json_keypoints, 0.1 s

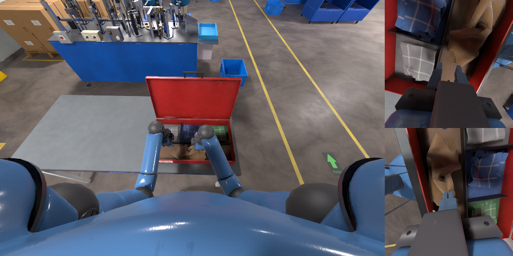R 426 -24 925, 10 18 -98, 99 4 11, 2. L 462 136 906, 10 -20 -97, -99 -7 -9, 33. Base. Head 0 58. Camera 99 0 1671, 53 0 -85, 0 -100 0
{"right": {"points": [413.3, -45.5, 1042.5, 415.1, -23.9, 924.0, 436.5, -23.2, 926.4]}, "left": {"points": [449.8, 160.8, 1022.7, 435.4, 134.7, 903.5, 488.1, 138.3, 908.2]}, "base": [0.0, 0.0, 0.000], "head": [-0.001, 1.013]}

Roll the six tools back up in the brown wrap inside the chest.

{"right": {"points": [412.7, -49.7, 1041.7, 414.9, -26.0, 923.7, 434.8, -25.2, 925.9]}, "left": {"points": [452.3, 156.0, 1022.3, 437.6, 127.2, 903.7, 489.4, 138.6, 906.4]}, "base": [0.0, 0.1, 0.000]}
